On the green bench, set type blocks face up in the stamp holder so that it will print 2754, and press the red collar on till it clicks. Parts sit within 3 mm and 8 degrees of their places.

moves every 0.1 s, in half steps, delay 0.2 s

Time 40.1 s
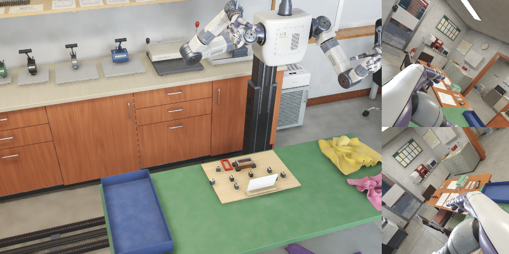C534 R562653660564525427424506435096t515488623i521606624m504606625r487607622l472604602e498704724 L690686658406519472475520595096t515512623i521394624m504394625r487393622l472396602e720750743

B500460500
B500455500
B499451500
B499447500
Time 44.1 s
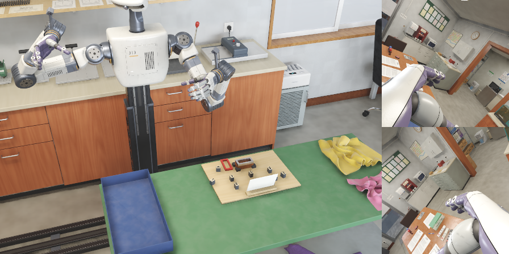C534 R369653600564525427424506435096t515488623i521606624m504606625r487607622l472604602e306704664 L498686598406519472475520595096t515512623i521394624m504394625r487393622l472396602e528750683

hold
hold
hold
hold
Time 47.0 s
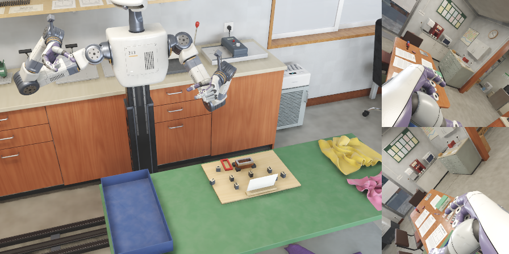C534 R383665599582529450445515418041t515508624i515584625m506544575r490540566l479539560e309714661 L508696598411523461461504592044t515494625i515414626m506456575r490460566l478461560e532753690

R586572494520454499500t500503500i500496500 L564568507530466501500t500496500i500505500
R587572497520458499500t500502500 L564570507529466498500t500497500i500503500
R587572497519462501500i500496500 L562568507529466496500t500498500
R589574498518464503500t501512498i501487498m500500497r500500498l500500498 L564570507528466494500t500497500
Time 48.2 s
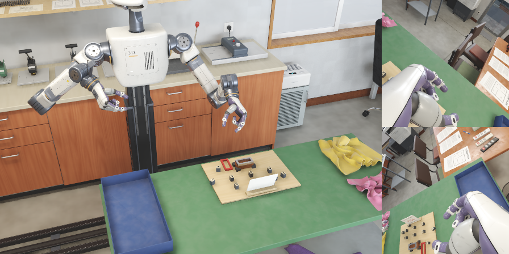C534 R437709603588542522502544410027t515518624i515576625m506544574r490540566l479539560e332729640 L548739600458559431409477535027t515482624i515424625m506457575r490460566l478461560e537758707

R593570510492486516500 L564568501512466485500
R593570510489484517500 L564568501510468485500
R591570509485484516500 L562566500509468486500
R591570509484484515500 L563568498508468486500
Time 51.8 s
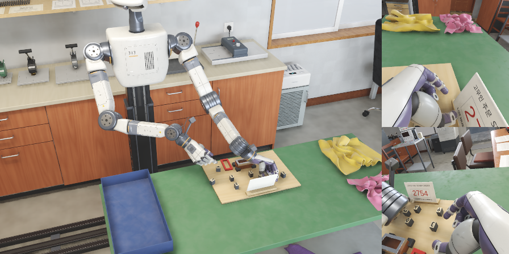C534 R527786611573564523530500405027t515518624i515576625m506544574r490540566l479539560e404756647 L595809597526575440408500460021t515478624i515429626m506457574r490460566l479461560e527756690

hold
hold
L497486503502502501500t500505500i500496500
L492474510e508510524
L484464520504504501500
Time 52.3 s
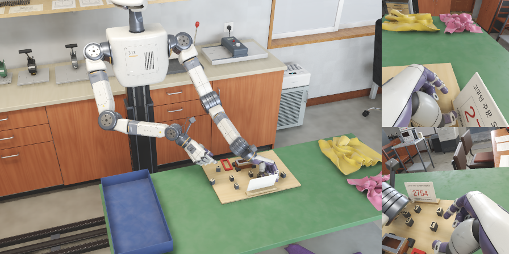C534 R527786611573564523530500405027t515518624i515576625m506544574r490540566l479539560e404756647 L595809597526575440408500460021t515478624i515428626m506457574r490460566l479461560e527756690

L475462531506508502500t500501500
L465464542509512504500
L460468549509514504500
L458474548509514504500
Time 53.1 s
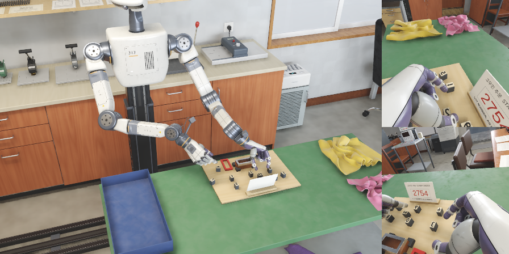C534 R527786611573564523530500405027t515518624i515576625m506544574r490540566l479539560e404756647 L583797611516582445404500472027t515483624i515424626m506457574r490460566l479461560e528765711

R500502500
hold
hold
hold
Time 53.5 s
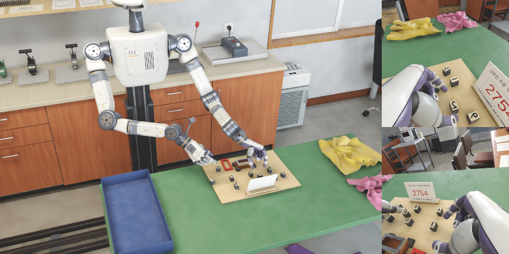C534 R527786611573564523530500405027t515518624i515576625m506544574r490540566l479539560e404756647 L581798612514583446403500475027t515483624i515424626m506457574r490460566l479461560e528766712

L504520495t500496500i500505500
L507540488t502482497i502518496m500500498r500500498l500500498e501496487
L508548486t500493499i500507499m500499500r499500500l501500500
L509540488t502482495i502517495m500500498r500500498l500500498
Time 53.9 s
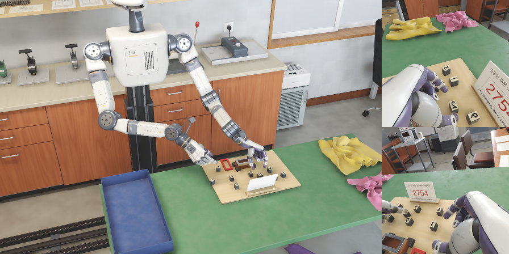C534 R527786611573564523530500405027t515518624i515576625m506544574r490540566l479539560e404756647 L582802611514583446403500475018t515477624i516432625m506457574r490460565l479461559e528765711

L505528491t499507502i498492502m500500501r500500501l500500501
L502516494
Lt499513503i498486503
L501504498t500505501i500495501
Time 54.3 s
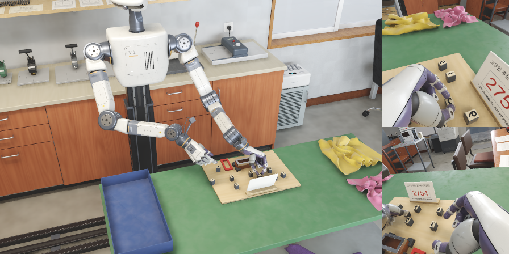C534 R527786611573564523530500405027t515518624i515576625m506544574r490540566l479539560e404756647 L583808610514583446403500475015t515474624i515432625m506457574r490460565l478461559e527765709

Lt500501500i500499500
L500500500
hold
Lt500494500i500506500
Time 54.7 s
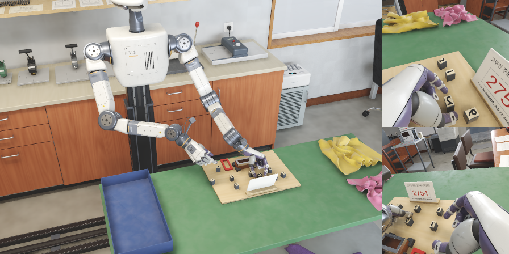C534 R527786611573564523530500405027t515518624i515576625m506544574r490540566l479539560e404756647 L583809609514583446403500475022t515479625i515428626m506456574r490460566l478461559e527765709

hold
Lt500494500i500506500
Lt500495500i500505500
Lt500490497i501511497m500500499r500500499l501500499
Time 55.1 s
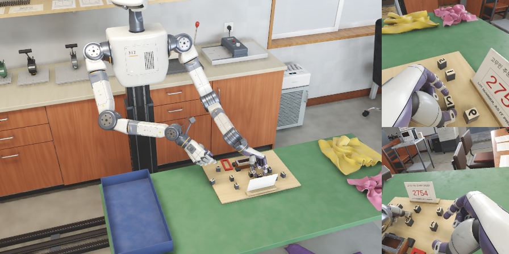C534 R527786611573564523530500405027t515518624i515576625m506544574r490540566l479539560e404756647 L583809609514583446403500475013t515473625i515433626m506456574r490460566l478461559e527765709

Lt500498500i500502500m500500501r500500501l501500500
Lt501494498i501507498m500500499r500500499l500500499
Lt501487496i502513496m500500497r500500497l500500498
Lt502483495i503518494
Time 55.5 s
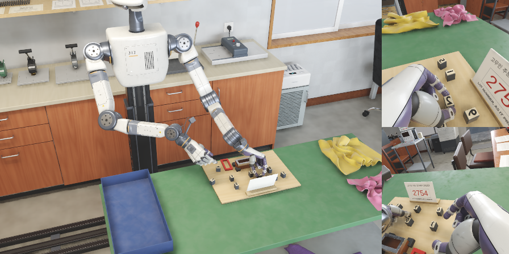C534 R527786611573564523530500405027t515518624i515576625m506544574r490540566l479539560e404756647 L583809609514583446403500475008t515470624i515437625m506456573r490460565l479461559e527765709

Lt501485496i502516495m500500497r500500497l501499497
Lm500500497r500500497
R499500504 L499496502t501487496i502513496m500500497l501499498
R487500518 L496476505500508500500t501489497i502511497m500500497r500500497l500500498
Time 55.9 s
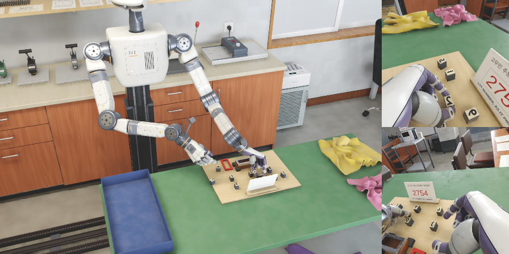C534 R527786611573564523530500405027t515518624i515576625m506544574r490540566l479539560e404756647 L583809609514583446403500475008t515470624i515438625m506456569r490460561l479460555e527765709

R475500531 L494454510500518500500t501491497i501509497m500500497l500500498
R478498528 L488446519500536500500t501492498i501508498m500500497r500499497l500500498
L481450527500550500500t501493498i501507498m500500497l500499498e555488581
L478464528500558500500t501492498i501508498m500499498e564476589
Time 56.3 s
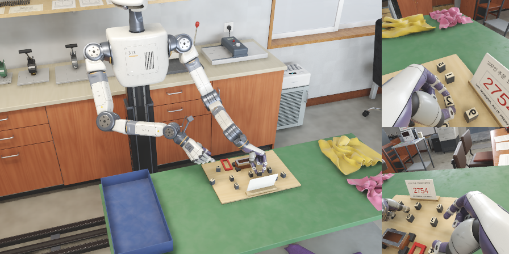C534 R523786615573564523530500405027t515518624i515576625m506544574r490540566l479539560e400759650 L582801611507583445401500487008t515470624i515438625m507456566r490460558l479460553e531765715

L478474528500562500500m500499498r500499499l500499499
L477480527499562502500l500499499
L474484529499562502500r499499499
L475488527499562502500
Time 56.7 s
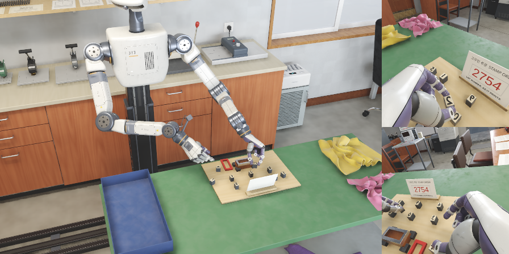C534 R523786616573564523530500405027t515518624i515576625m506544574r490540566l479539560e400760650 L576796617485583446404500527009t515470624i515437625m507455563r490459557l478458551e543759732

L475492527500562500500
L477496527500562500500
L477500526499560502500t500493499i501507498r500499500
L479502526499560502500
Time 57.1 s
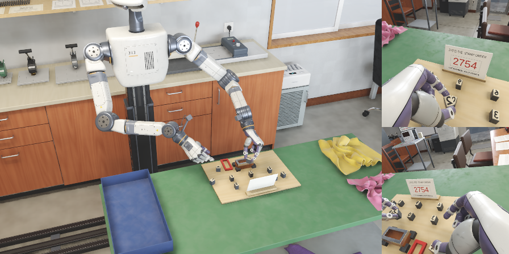C534 R523786616573564523530500405027t515518624i515576625m506544574r490540566l479539560e400759650 L570794623465583458423500564009t515470624i515437625m507455563r490458556l478458551e556745741

L479504526499558502500t501493498m500500501
L483506523500552500500t501494498i501506498l501501501
L485510518499544502500t501496499i501504499m500500502r500500501
L487516512499534502500t501494499i501505499m500501502r500501502l501501502
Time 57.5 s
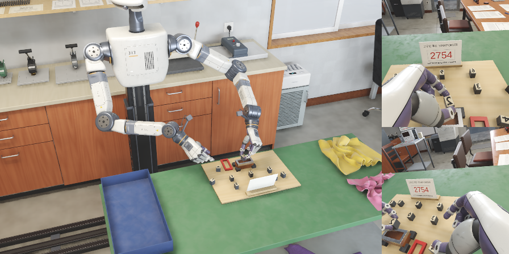C534 R523786616573564523530500405027t515518624i515576625m506544574r490540566l479539560e400759650 L564795629450583476457500590009t515470624i515437625m507455564r490457556l478459552e563736741

L491516507500524500500t501490497i501509497
L494512504500512500500t501488496i502512496m500500499r500499500l500499500
Lt501490497i502511497r500499498l500499499
Lt501487497i502513496
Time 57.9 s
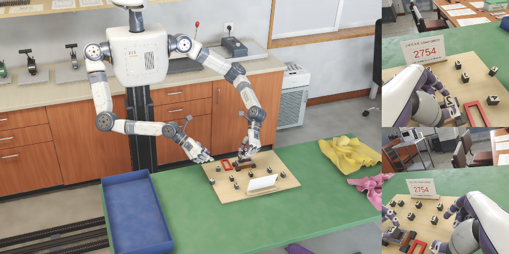C534 R523786616573564523530500405027t515518624i515576625m506544574r490540566l479539560e400759650 L562797630446583483470500595008t516469624i516437625m507456564r490458558l478459553e561739739

L502500501t501484496i502516495m500499499l500500499
hold
L501500498498498499500t501487496i502514496
L501504498497496501500t501489497i502512497
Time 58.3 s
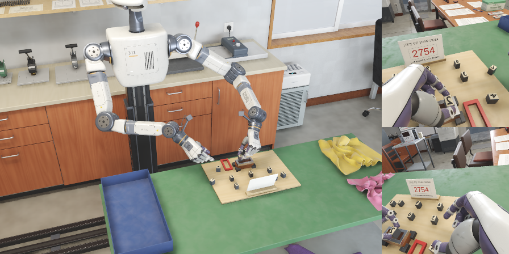C534 R523786616573564523530500405027t515518624i515576625m506544574r490540566l479539560e400759650 L563798631446583483470500595008t515469624i515437625m507455563r490457556l478458551e561739739

L500508500497496501500t501492498i501509498r500499499
L500510500t501495498i501507498
L501510498t500496499i500505498m500501501r500500501l501500501
L501510498t500497499m500501503r500501503l501501502
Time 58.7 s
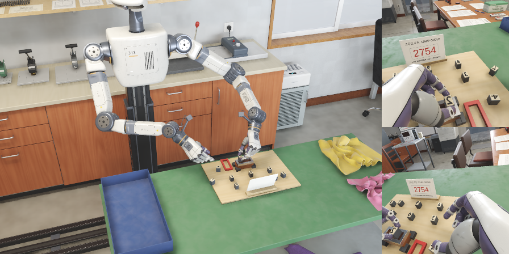C534 R523786616573564523530500405027t515518624i515576625m506544574r490540566l479539560e400759650 L563799630447582481468501595009t515470624i515437626m507455563r490457556l478458551e560740739

L498510499t500495499m500501504l501501503
L496510499t501491498i501508498m500500502l500501501
L497510501t501486496i502513496m499500500r500500499
L500512500t501484495i502515495m500499498l500499498
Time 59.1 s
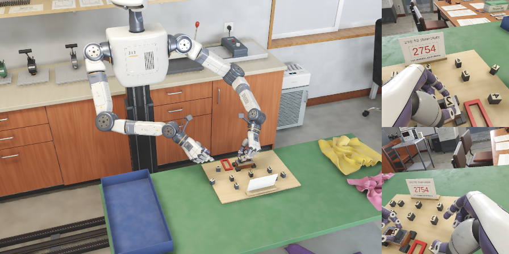C534 R523786616573564523530500405027t515518624i515576625m506544574r490540566l479539560e400759650 L562801630446582481468501595009t515470624i515437625m507456566r490458559l479459554e560741738

L500512500t501486496i502514496m500499498r500499498
Lt501487496m500499498
Lm500500498r500499498l500500499
Lt501489497i502512496
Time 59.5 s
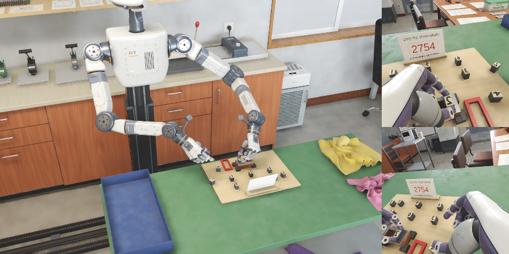C534 R523786616573564523530500405027t515518624i515576625m506544574r490540566l479539560e400759650 L562803630446582481468501595008t515469624i515438625m507455564r490457557l478459552e559742738

Lt501490498i502511497
R498498499 Lt500493498i501508498
R478486500 Lt500497499i500503499
R455470500 Lt500501500i500499500
R430452499e431498480 Lt500503500i500497500
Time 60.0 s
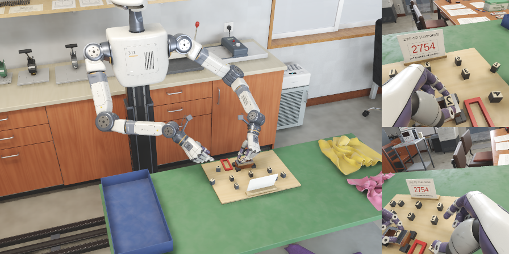C534 R523786616573564523530500405027t515518624i515576625m506544574r490540566l479539560e399760649 L562803630446582481468501595009t515470624i515437625m507455563r490457556l478459551e559742738

R416440500e417492477 L498498499500498500500t500505500i500495500
R408434499e411486476 L490488494500486500500t500513500i500487500m500502503r500502503l500500503
R408436499e412482479 L478480490500472500500t500510500i500489500m500502507r500502506l500501503
R419444499e423480483 L469480486499462502500i500494500m500502507r500501504l501502506e507486526
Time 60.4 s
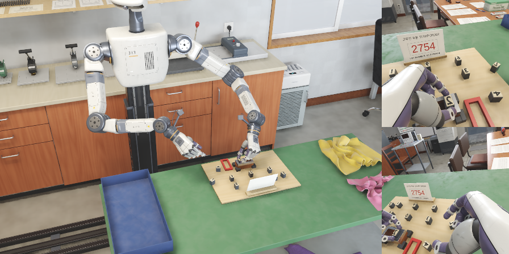C534 R506774616573564523529500404027t515518624i515576625m506544574r490540566l479539560e383759646 L562802630447582479465501594019t515476624i515430626m507456564r490457556l478459552e559741739

R429450501e433480485 L465484485499458502500m500500506r500500502e491510524
R435454501e439480487 L460486481497456503500m499499505r500500502l500500503e467544519
R432454498e435476490 L459490478497452503500l500500502e432582515
R426450497e431470491 L460492476497448503500m500499502r500500502e402608505
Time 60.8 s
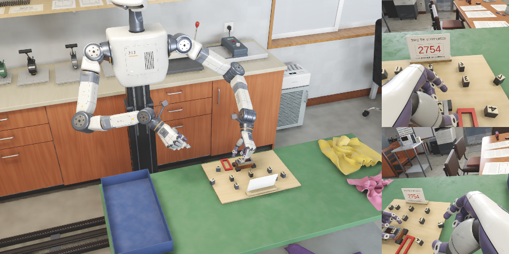C534 R493764616573564523530500404027t515518624i515576625m506544574r490540566l479539560e369755643 L556799627453582467444501583027t515483624i515424626m507457571r490459561l479461557e558743743

R417442498e422464491 L458494475497442501500r500500502e378616490
R410440500e417456494 L454494474497436501500l501500501e360610468
R413444499e417454498 L451496472497432501500r500500502e348596450
R422450498e424454503 L447498471497432501500
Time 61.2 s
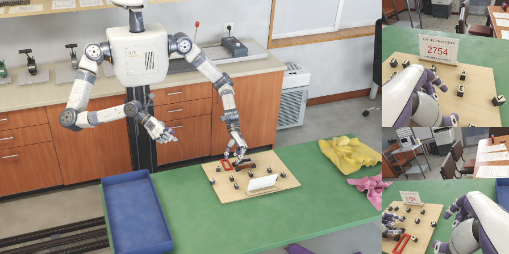C534 R475752615573564523530500404027t515518624i515576625m506544574r490540566l479539560e354748641 L547797621469580449415501553028t515483624i515424626m506456574r490459564l478461559e536764742

R440464501e440464505 L448500469497434501500r500501501e355554425
R457476501e457472507 L446500468499434502500r500501501e391530420
R475490499e473484504 L445502466497434501500e432510414
L445502464498432499500e461496406
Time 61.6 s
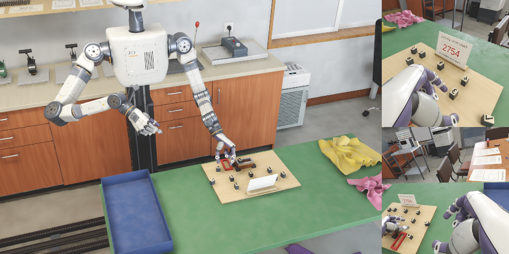C534 R463745615573564523530500405027t515518624i515576625m506544574r490540566l479539560e342741642 L539796615491578439401500515028t515483624i515424626m506456574r490459565l479461560e509776729

R500500500 L445506464498432499500e472486395
L446504462498434499500e475474386
R500500500 L452506464498440499500e467470391
L456506468498446499500e457466400
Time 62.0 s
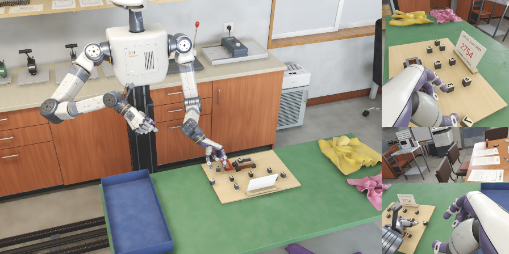C534 R461744615573564523530500405027t515518624i515576625m506544574r490540566l479539560e340740642 L530797609519577439405500469028t515483624i515424626m506456574r490460566l479461560e502773709

L466510476498458499500e464468420
L479510481499470497500e478472440
L491510490500484500500e490482464
hold
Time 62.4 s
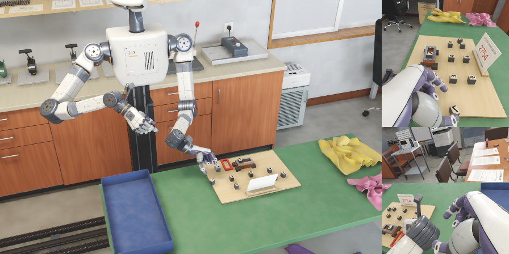C534 R460744615573564523530500405027t515518624i515576625m506544574r490540566l479539560e340740642 L523798603540575448421500439028t515483624i515424626m506456574r490460566l479461560e495767693

hold
L500500500
L500500500500500500500
L501504498t500499500i500502500
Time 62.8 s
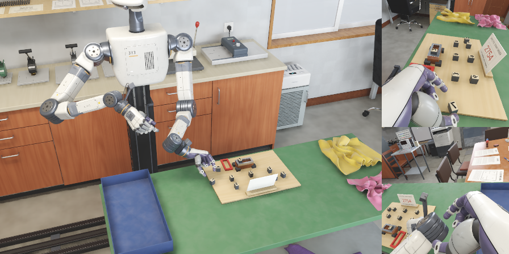C534 R461744615573564523530500405027t515518624i515576625m506544574r490540566l479539560e340740642 L522799602542575450424500436028t515483624i515424626m506456574r490460566l479461560e495766691

L507522494500498500500t500488499i501512498m500500499r500500499l500500499e510494491
L512536490t500496500i500504500m499500500r499500500l500501500e519488484
L517542489t501485497i502515497m500500499r500500499l500500499e524486481
L514536491t499502501i499497501m500500501r500500501l500500501e522488483
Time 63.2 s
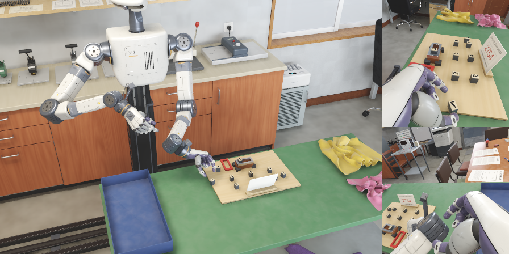C534 R461744615573564523530500405027t515518624i515576625m506544574r490540566l479539560e340740642 L523803601543575450424500435017t515476624i516431625m506456574r490460565l479461559e497765689

L511526494t499504501e513492488
L506514496e503496493
L503506499t500503500e501500496
hold
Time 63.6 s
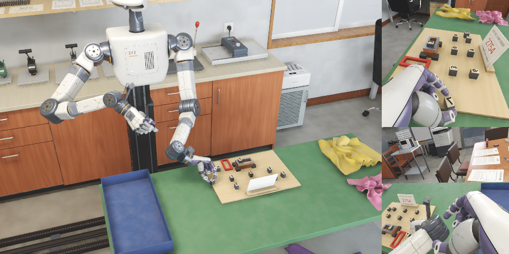C534 R461744615573564523530500405027t515518624i515576625m506544574r490540566l479539560e340740643 L525808600543575450424500435019t515477624i515430626m506456574r490460566l479461560e499763687

L500500500
hold
Lt500498500i500502500
Lt500495500i500506500
Lt500495500i500506500
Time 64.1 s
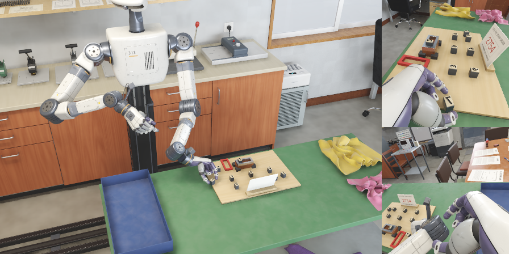C534 R461744615573564523530500405027t515518624i515576625m506544574r490540566l479539560e340740642 L526809600543575450424500435020t515477624i515430626m506456575r490460566l479461560e500763687

Lt500496500i500507500
Lt500496500
Lt500496500
Lt500497499i501506498l500500499
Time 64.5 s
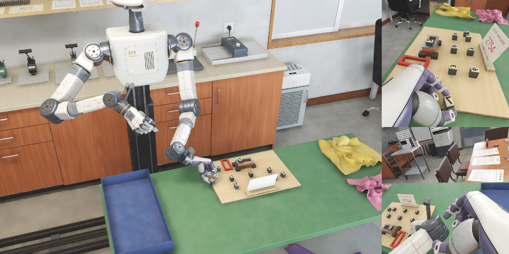C534 R461744615573564523530500405027t515518624i515576625m506544574r490540566l479539560e340740642 L526809600543575450424500435011t515472624i515437626m506456575r490460566l479461560e500763687

Lt501490497i502514495m500500497r500500497l500500498
Lt501485496i503518494l501500497
Li502515495m500500497r500500497
Lt502482495i503516495m500500497r500500497l501499497
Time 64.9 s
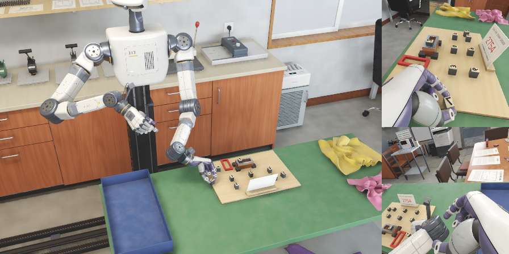C534 R461744615573564523530500405027t515518624i515576625m506544574r490540566l479539560e340740642 L526809600543575450424500435009t515472624i516440625m506456572r490460564l479461558e500763687

Lt502485495i503514495m500500497r500500497
Lt501488496i502512496m500500497r500500497l500500498
Lt501491498i501509497m500500497r500500497l500500498
L502496501502502501500t501493499i500507498m500500497l500500498
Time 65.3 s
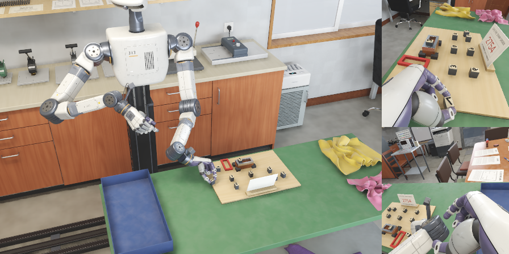C534 R461744615573564523530500405027t515518624i515576625m506544574r490540566l479539560e340740642 L526809600543575450424500435009t515471624i517439625m506456569r490460561l479460555e500763687

L510480506505512504500t501493499m500500497r500499498l500499498
R504502500 L522464515510524506500t501493498i500506498m500500497l500499498
R525514501 L536460524515540510500t501494499i501505499m500499498
R551530502 L542464529521550512500t501496499i501504499r499498500l500499500
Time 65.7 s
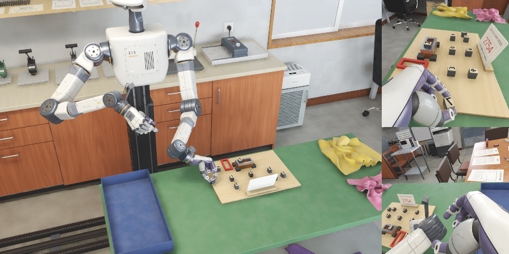C534 R461744615573564523530500405027t515518624i515576625m506544574r490540566l479539560e340740642 L527805601537578450419500441010t515472624i515439625m507456565r491459558l479459552e504765691

R575548501 L548470531524556511500t501495499m500500501r499499500l500500501
R590556500 L548476531522558509500t500496499m500501502r500499501e594492568
R596562500 L548480531520560503500i500504499m500501502r500500501l501501501e598484570
R596562500 L547482533516562502500m500500502r500500501l501500501e595476571
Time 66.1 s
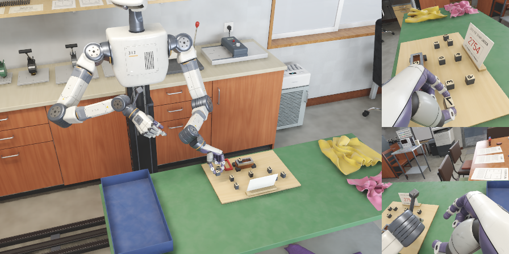C534 R476754615573564523530500405027t515518624i515576625m506544574r490540566l479539560e353748642 L536799608510588454402500479010t515472624i516439626m507456565r490458558l478459553e521766704

R595562502 L547484533513562501500t501495499e591468576
R596560500 L549484534509564499500e592458578
R596562500 L549488534504564500500e590448584
R594562500 L551492535499564502500e587438585
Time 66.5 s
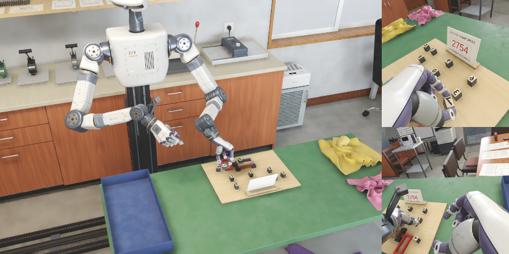C534 R493765615573564524530500405027t515518624i515576625m506544574r490540566l479539560e371755643 L544796614494592461401501517010t515472624i515438626m507456567r490458559l479459554e539760719

R594562500 L549492534493562506500
R590562500 L549492534490562509500
R579556500e576506519 L547494533488560510500t500496499
R563548498e563500514 L546496531484556513500r500501501
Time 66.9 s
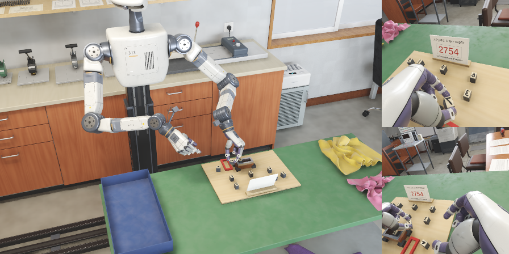C534 R514779616573564524531500405027t515518624i515576625m506544574r490540566l479539560e389759646 L553794622472590466422499562010t516472624i515438626m507456567r490458559l479459554e556747735

R539532498e541500509 L539498526486544514500l500500501
R520518497e522502509 L533496519489532513500
R511512498e515502506 L527498514494528510500t500495499
R509510499e511500504 L527500514494526510500t500494499i501506499r500499499e507484498
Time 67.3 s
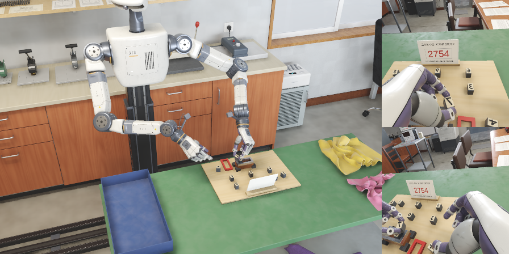C534 R522785616573564523530500405027t515518624i515576625m506544574r490540566l479539560e399759649 L560794627455584470443500582010t515472624i515438626m507456567r490459560l479459554e566730741

R506508500 L529502513493528512500l500500499e489520500
R504502500 L526506516492532514500e475548497
L522504515492532514500t500496499i500505498
L517506513493526512500t500497500i500504499m500500501r500501501l501501501
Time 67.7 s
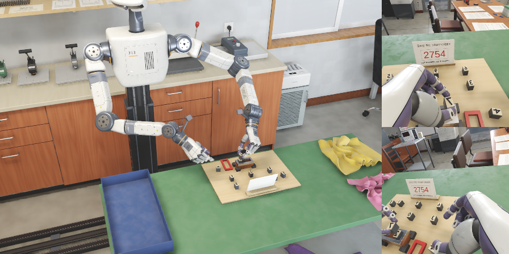C534 R523786616573564523530500405027t515518624i515576625m506544574r490540566l479539560e400759649 L565794630443579476461499592010t515472624i516438626m507456567r490458559l478459554e565732741

L510504506495516507500t500498499i500503499m500501502r500501502l501501502
L504504501499508504500m500501503r500501503
Li500502499l500500502
Lt500498500m500500502r500500502l500500502
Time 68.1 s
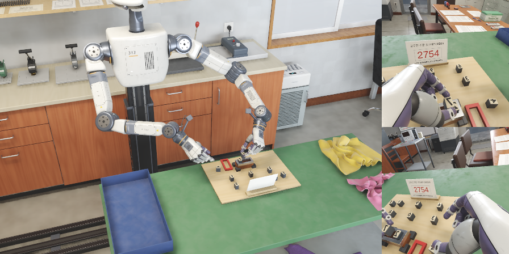C534 R523786616573564523530500405027t515518624i515576625m506544574r490540566l479539560e400759649 L566795632437575480470500595010t515473624i515439626m507457569r490459561l479460555e562737738

Lt501494499i501505499r500500501l500500501
Lt501489498i501510498m500499499r500500499l500500499
L501502498501496498500t501486496i502513496m500500497r500500497l500500498
L501504498501494498500t501490498i502511497l501499498
